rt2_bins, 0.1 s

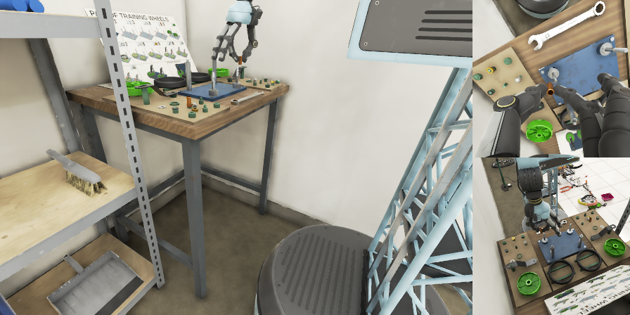R 590 -263 931, 2 4 -100, 52 86 5, 9, tips 0 -19 175, 30 94 176, 0 13 178, -30 95 177. Base. Camera 146 586 1012, 40 -78 -49, -88 -48 3

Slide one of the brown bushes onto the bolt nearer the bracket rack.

0 129 130 127 127 127 129 255 128 128 128 128 128 128 128 128 128 128 128 128 128 128 128
